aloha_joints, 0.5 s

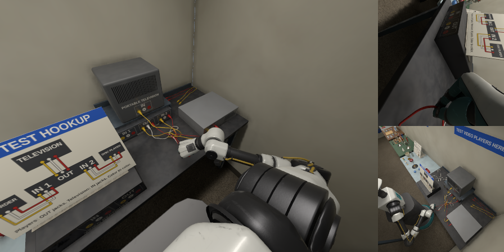R joints -25 53 134 55 -45 -60, 365 -262 80, 54 -10 -83, 19 98 0, 0, tips 15 43 125, 17 52 126, 7 45 63, -10 43 56, -22 42 51. Torso joints 366. Base. Head -38 45. Camera 66 -55 668, 53 -43 -73, -62 -79 1
[-0.441, 0.932, 2.347, 0.957, -0.794, -1.047, 0.00, 0.015, 0.043, 0.125, 0.017, 0.052, 0.126, 0.007, 0.045, 0.063, -0.010, 0.043, 0.056, -0.022, 0.042, 0.051, 0.366, 0.000, 0.000, 0.000, -0.667, 0.790]

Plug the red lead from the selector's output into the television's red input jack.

[-0.504, 0.971, 2.388, 0.897, -0.742, -0.988, 0.00, 0.017, 0.063, 0.118, 0.020, 0.031, 0.117, 0.007, 0.045, 0.063, -0.011, 0.044, 0.055, -0.021, 0.041, 0.052, 0.366, 0.000, 0.000, 0.000, -0.666, 0.790]
